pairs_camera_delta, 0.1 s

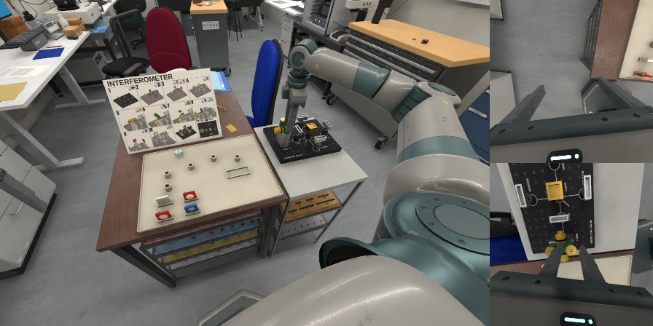R 174 -151 762, 0 67 74, 1 74 -67, 39. L -542 127 426, 0 67 74, 87 -37 34, 128. Camera 1339, 0 -67 -74

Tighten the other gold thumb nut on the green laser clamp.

R: position x=+0 y=+0 z=+0 rotation rx=-0.1 ry=+0.0 rz=+0.0 grip=-4
